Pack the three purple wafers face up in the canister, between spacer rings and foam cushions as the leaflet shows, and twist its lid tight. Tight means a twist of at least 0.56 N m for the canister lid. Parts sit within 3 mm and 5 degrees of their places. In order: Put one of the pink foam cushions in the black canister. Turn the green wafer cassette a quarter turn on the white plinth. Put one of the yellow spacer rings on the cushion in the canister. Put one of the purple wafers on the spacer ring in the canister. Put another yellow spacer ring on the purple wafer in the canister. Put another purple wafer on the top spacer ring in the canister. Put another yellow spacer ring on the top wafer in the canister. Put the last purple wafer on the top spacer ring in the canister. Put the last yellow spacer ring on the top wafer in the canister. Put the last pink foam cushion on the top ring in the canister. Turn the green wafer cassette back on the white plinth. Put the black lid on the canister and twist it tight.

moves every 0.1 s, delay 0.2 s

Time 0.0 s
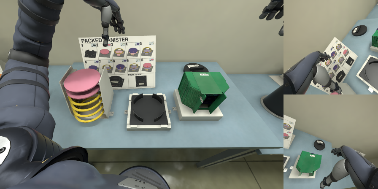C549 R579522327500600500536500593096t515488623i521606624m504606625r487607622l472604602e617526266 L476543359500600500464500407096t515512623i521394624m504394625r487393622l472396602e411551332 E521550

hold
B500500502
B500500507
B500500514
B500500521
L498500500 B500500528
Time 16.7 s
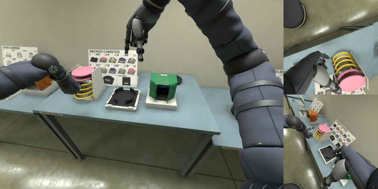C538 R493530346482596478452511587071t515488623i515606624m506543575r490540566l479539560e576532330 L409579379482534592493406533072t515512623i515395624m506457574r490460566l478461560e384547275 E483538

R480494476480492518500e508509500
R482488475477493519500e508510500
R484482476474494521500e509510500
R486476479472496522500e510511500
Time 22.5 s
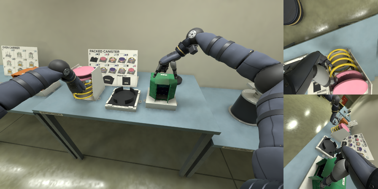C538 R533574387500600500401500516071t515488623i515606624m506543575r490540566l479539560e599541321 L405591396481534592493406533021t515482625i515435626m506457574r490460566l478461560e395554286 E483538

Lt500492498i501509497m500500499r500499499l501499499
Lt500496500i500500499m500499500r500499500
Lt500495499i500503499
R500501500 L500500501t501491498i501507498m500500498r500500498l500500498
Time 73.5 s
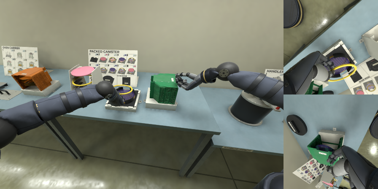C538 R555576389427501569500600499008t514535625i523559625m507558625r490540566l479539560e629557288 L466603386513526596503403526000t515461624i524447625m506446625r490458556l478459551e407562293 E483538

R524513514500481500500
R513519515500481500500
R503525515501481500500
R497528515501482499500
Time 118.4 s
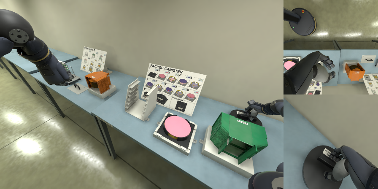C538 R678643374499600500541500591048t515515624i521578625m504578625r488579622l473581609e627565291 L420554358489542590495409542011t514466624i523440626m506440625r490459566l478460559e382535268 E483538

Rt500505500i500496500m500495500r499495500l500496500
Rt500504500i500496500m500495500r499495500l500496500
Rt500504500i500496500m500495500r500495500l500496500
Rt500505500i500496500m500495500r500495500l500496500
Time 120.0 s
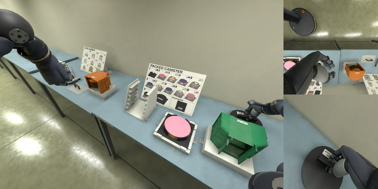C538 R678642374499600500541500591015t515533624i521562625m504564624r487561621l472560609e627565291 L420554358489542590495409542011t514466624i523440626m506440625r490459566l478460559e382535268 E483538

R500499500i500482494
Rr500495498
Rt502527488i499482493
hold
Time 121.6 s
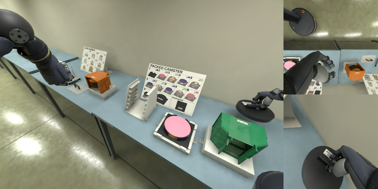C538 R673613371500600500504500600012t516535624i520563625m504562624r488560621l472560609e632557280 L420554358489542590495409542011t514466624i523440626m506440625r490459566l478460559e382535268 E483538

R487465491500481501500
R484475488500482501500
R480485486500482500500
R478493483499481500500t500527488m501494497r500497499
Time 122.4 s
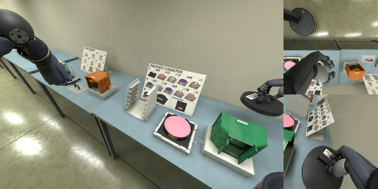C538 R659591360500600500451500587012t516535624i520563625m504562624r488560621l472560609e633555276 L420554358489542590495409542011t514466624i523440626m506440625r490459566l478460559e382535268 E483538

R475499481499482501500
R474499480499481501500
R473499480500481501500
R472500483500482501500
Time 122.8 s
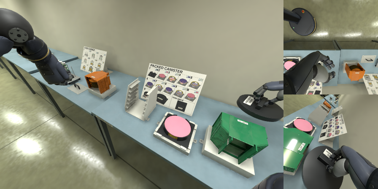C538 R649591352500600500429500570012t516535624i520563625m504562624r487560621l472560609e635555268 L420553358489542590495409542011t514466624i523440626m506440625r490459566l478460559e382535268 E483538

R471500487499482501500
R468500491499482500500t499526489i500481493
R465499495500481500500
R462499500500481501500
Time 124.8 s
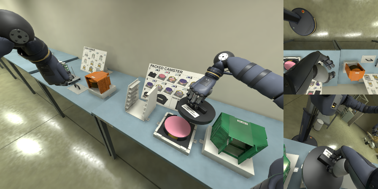C538 R568593351500600499419500442012t515535624i520562625m505562624r487560621l472560609e621557301 L420554358489542590495409542011t514466624i523440626m506440625r490459566l478460559e382535268 E483538

R486539502500482500500
R487539502500482500500
R487536501501483500500e485509514
R490528500501487500500e488506511
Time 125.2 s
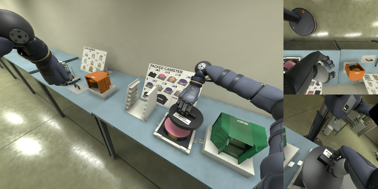C538 R560607352500600499438500421012t515535624i520562625m505562624r487560621l472560609e614562310 L420554358489542590495409542011t514466624i523440626m506440625r490459566l478460559e382535268 E483538

R493518500500491500500
R496509499
hold
hold
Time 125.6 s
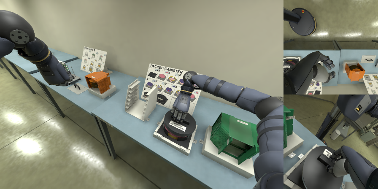C538 R555620353500600500455500411012t515535624i520562625m505562624r487560621l472560609e609566315 L420554358489542590495409542011t514466624i523440626m506440625r490459566l478460559e382535268 E483538

hold
hold
R499503501
R499507502499500499500
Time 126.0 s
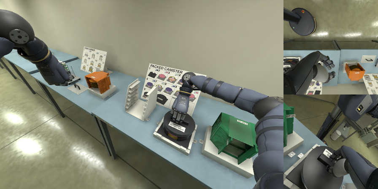C538 R555621353500600499456500410012t515535624i520562625m505562624r487560621l472560609e608566315 L420554358489542590495409542011t514466624i523440626m506440625r490459566l478460559e382535268 E483538

R499509502
R498507502
R499504501
hold
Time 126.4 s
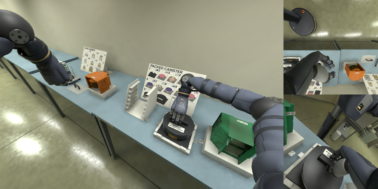C538 R554624353501600498456499410012t515535624i520562625m505562624r487560621l472560609e607567316 L420554358489542590495409542011t514466624i523440626m506440625r490459566l478460559e382535268 E483538

hold
R500499499
hold
R500501499
R500503499
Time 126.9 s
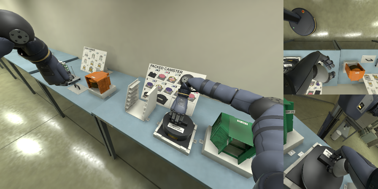C538 R554624353501600499456499410012t515535624i520562625m505562624r487560621l472560609e607567316 L420554358489542590495409542011t514466624i523440626m506440625r490459566l478460559e382535268 E483538

R500504499
R499505500
R499505500
R500505499
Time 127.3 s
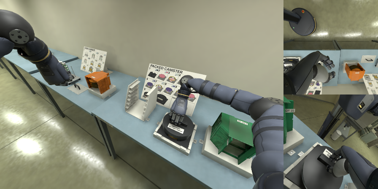C538 R554626353501600499456499410012t515535624i520562625m505562624r487561621l472560609e607568316 L420554358489542590495409542011t514466624i523440626m506440625r490459566l478460559e382535268 E483538

R500504499
R500504500
R500504500
R500504500
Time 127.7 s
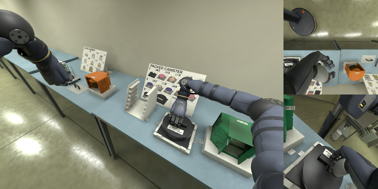C538 R554628353501600499456499410012t515535624i520562625m505562624r487561621l472560609e606569316 L420554358489542590495409542011t514466624i523440626m506440625r490459566l478460559e382535268 E483538

R500504500
R499504501
R499499500 B500500500
hold
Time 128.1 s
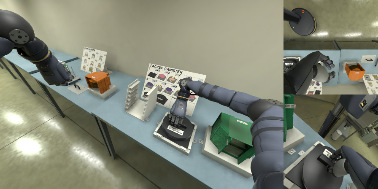C538 R554630353501600499456499410012t515535624i520562625m505562624r487560621l472560609e606569317 L420554358489542590495409542011t514466624i523440626m506440625r490459566l478460559e382535268 E483538

hold
hold
hold
hold
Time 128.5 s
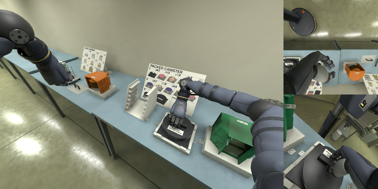C538 R554629353501600498456499410012t515535624i520562625m505562624r487560621l472560609e606569316 L420554358489542590495409542011t514466624i523440626m506440625r490459566l478460559e382535268 E483538

R499500501500504500500
R499500500500508500500
R499500500500512500500
R499500500500515500500
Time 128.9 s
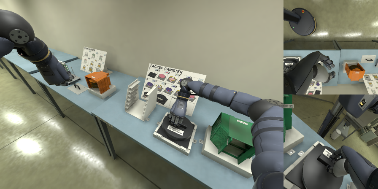C538 R554629353501600498453499412012t515535624i520562625m505562624r487561621l472560609e607569316 L420554358489542590495409542011t514466624i523440626m506440625r490459566l478460559e382535268 E483538

R499500500500518500500
R500500500500520500500t502526489i500483493
R499500500500520500500
R499500500500520501500
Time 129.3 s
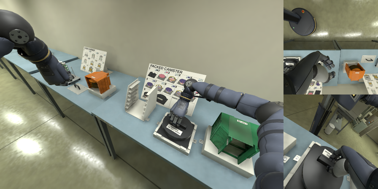C538 R554630353501600498434499425012t514534624i520561625m505562624r487562621l472561610e610569313 L420554358489542590495409542011t514466624i523440626m506440625r490459566l478460559e382535268 E483538

R500500500500520501500
R500500501500520500500i500485494m499494497
R499500500500520500500
R500500500500520500500
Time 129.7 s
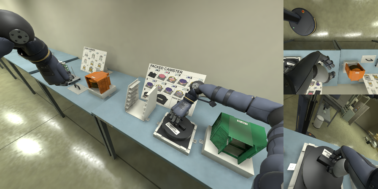C538 R554630353500600498415499447012t514534624i521561625m505562624r487562621l472561610e616568307 L420554358489542590495409542011t514466624i523440626m506440625r490459566l478460559e382535268 E483538

R500500500500520500500
R500500500500520500500t503527489i498486495m501495498
R500500500500520501500
R500500500500520501500
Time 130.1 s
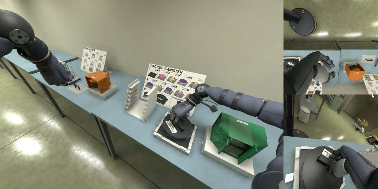C538 R554630353500600498403500475012t514534624i522560625m503562624r487562621l472561610e621567301 L420554358489542590495409542011t514466624i523440626m506440625r490459566l478460559e382535268 E483538

R500500500500519500500
R499500500500519500500
R499501500500520500500
R499501500500520500500t504527489i499485494
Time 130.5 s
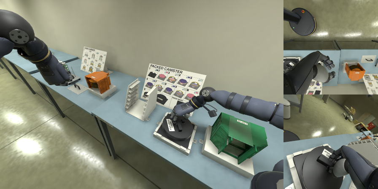C538 R554630353499600499400499503012t514534624i521561625m504562624r487562622l472561610e625565295 L420554358489542590495409542011t514466624i523440626m506440625r490459566l478460559e382535268 E483538

R499501500500520501500
R500501500499520501500
R500501500499520500500
R500501499500520500500
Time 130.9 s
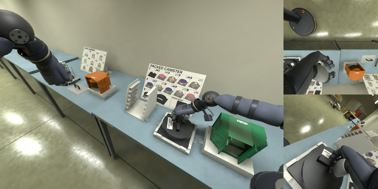C538 R554630353498600499405499532012t514534624i521560625m504562624r487562622l472561610e628562291 L420554358489542590495409542011t514466624i523440626m506440625r490459566l478460559e382535268 E483538

R499501499500520500500t505527489l500498499
R499501500500520500500
R499501500500520500500
R499500500500520501500
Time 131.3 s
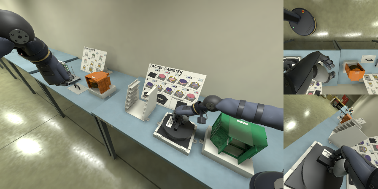C538 R554630353499600499419499558012t514534624i521560625m504562624r487562621l472560609e629561287 L420554358489542590495409542011t514466624i523440626m506440625r490459566l478460559e382535268 E483538

R499500500499520501500
R499501499499520500500
R499500499500520500500
R499500499500520500500
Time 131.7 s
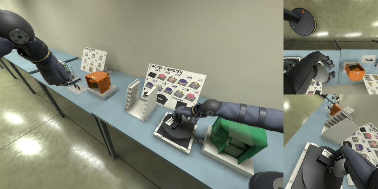C538 R554630353498600500439499579012t514534624i521560625m504562624r487562621l472560609e630560285 L420554358489542590495409542011t514466624i523440626m506440625r490459566l478460559e382535268 E483538

R499500500500520500500t506527489r500494498
R499501500500520500500
R499501500500520500500
R499501500499520500500e494504512
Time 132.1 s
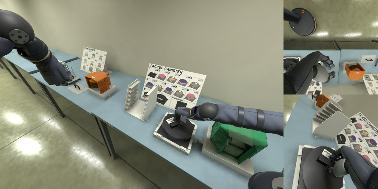C538 R554630353498600501464499593012t515534624i521560625m504562624r487562621l472560609e629561286 L420554358489542590495409542011t514466624i523440626m506440625r490459566l478460559e382535268 E483538

R499501500499520500500e493504514
R499501500500520500500
R499501500500520500500
R499501500499520499500
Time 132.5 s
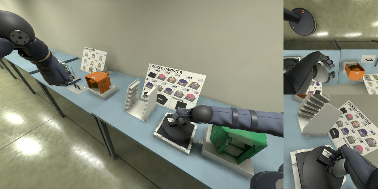C538 R554630353498600501493499600012t515534624i521560625m504562624r487561621l472559609e627563291 L420554358489542590495409542011t514466624i523440626m506440625r490459566l478460559e382535268 E483538

R499501500499520499500
R499501500499521500500
R499501499500521500500t507528488
R499502499500520500500
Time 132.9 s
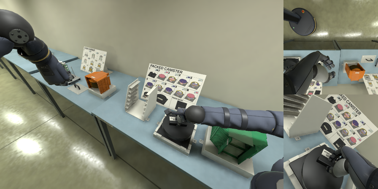C538 R554630353498600501521499598012t514533624i521560625m504562624r487562622l472560609e624566297 L420554358489542590495409542011t514466624i523440626m506440625r490459566l478460559e382535268 E483538

R499502499499518500500t509528489i499487495r501492497
R499502499499515500500
R499502499499510501500t511529488i499489495l498496500
R499502498499507501500
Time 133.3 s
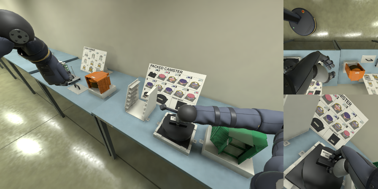C538 R554630353499600502545499589013t512532624i521558624m504562624r487565622l473564609e619569303 L420554358489542590495409542011t514466624i523440626m506440625r490459566l478460559e382535268 E483538

R499502498500506501500t513530488i499490496
R499502498500505501500l497494499
R499502498500505501500t514530487
R499502498499506501500
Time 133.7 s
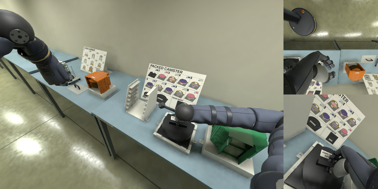C538 R554630353500600502552498586013t511532625i521558624m504562624r487565622l473565610e617571305 L420554358489542590495409542011t514466624i523440626m506440625r490459566l478460559e382535268 E483538

R499502498499506501500t515530487
R499502498500506501500l496494499
R499502498500506501500
R500499500500499500500
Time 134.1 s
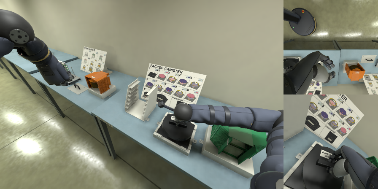C538 R554630353500600502555499583013t512532624i521558624m504562624r487565622l473565610e616571306 L420554358489542590495409542011t514466624i523440626m506440625r490459566l478460559e382535268 E483538

hold
Rt515531487m499495498r500491496l496494499
R499499500l496495500
hold
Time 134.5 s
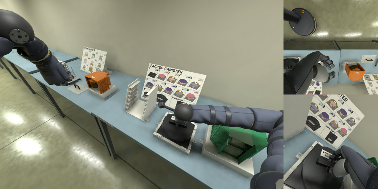C538 R554630353500600502553498585013t513532625i521558624m504562624r487564622l472564609e616571306 L420554358489542590495409542011t514466624i523440626m506440625r490459566l478460559e382535268 E483538

R499499499500504500500r501492497l496496500
R499499499500508501500i500490496m501496498l495497499
R499500499500511501500r501492497
R499500499500512500500l495495499
R499500500500511500500t516531486i499491496m500495498l494493499
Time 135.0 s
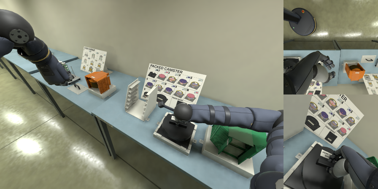C538 R554630353500600502556499583013t512532625i521558624m503562624r487565622l473565610e616571306 L420554358489542590495409542011t514466624i523440626m506440625r490459566l478460559e382535268 E483538

R499500500500509500500i499492497
R499500499500507501500
R500499500500500500500l493493499
Rt517532486
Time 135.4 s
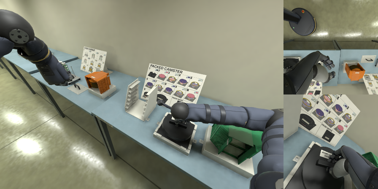C538 R554630354500600502564498576013t512532625i521557624m504562624r487566622l473566610e613573308 L420554358489542590495409542011t514466624i523440626m506440625r490459566l478460559e382535268 E483538

Rl493495499
hold
hold
Rt513531487r500493498
R499500500501499500500t508515496i500496499m500498500r500496499l499498500
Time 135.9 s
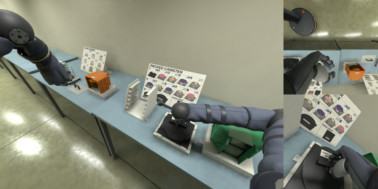C538 R554630353500600501562499578013t513532625i521558624m504562624r487565622l472565610e614573308 L420554358489542590495409542011t514466624i523440626m506440625r490459566l478460559e382535268 E483538

R499499500501496500500t500499500i500501500m500501500r500501500l500501500
R499499500500497500500t500498500i500501500m500502500r500502500l500502500
Rt500497500i500502500m500503500r500503500l499504500
R500500500t501496500i500503500m500504500r500504500l500505500
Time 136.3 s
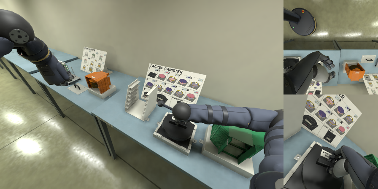C538 R554630354500600502559498581016t512531625i522560625m504563624r487566622l473565610e615572307 L420554358489542590495409542011t514466624i523440626m506440625r490459566l478460559e382535268 E483538

R500499500t501490499i500509500m500509500r500508500l501508500
R501491499t502484500i500518501m500515501r501511500l501513500
R501481499m500513501r501511500l500512499
R501472500500498500500t502492500i499511500m500507500r500506500l499508499
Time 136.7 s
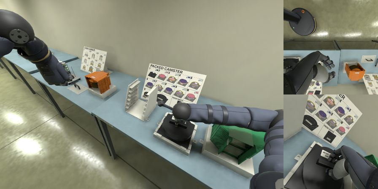C538 R554629354500600501559499581029t513524624i522566625m504570624r487572622l473573610e615572307 L420554358489542590495409542011t514466624i523440626m506440625r490459566l478460559e382535268 E483538

R500466500500495500500t501498500m500502500
R500462500500490500500
R500461500500485500500
R499462500500483500500
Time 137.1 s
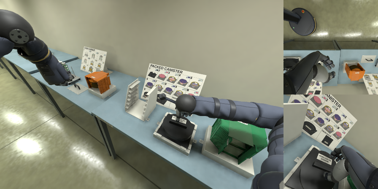C538 R554617354500600502555498584052t515513625i521580625m504580625r487580622l472583609e617569306 L420554358489542590495409542011t514466624i523440626m506440625r490459566l478460559e382535268 E483538

R499464500500484500500
R500472500500487500500
R500482500500491500500
R500491500500495500500
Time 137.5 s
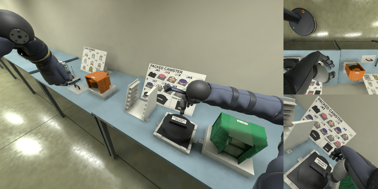C538 R554601354500600502534498594052t515513625i521580625m504580625r487580622l472583609e621563302 L420554358489542590495409542011t514466624i523440626m506440625r490459566l478460559e382535268 E483538

hold
hold
hold
hold
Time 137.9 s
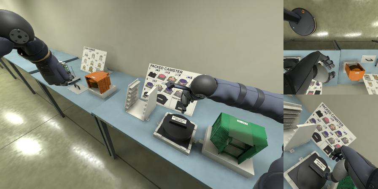C538 R554597354500600502527498596052t515513625i521580625m504580625r487580622l472583609e622561300 L420554358489542590495409542011t514466624i523440626m506440625r490459566l478460559e382535268 E483538

R500500500
hold
hold
hold
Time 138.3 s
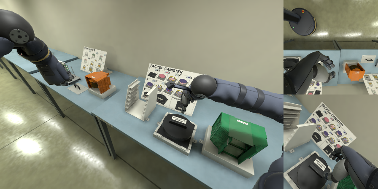C538 R554597354500600502528498596052t515513625i521580625m504580625r487580622l472583609e622561300 L420554358489542590495409542011t514466624i523440626m506440625r490459566l478460559e382535268 E483538

hold
hold
hold
hold
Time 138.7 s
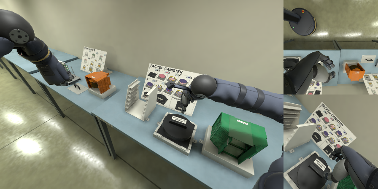C538 R554597354500600502528498596052t515513625i521580625m504580625r487580622l472583609e622561300 L420554358489542590495409542011t514466624i523440626m506440625r490459566l478460559e382535268 E483538

done
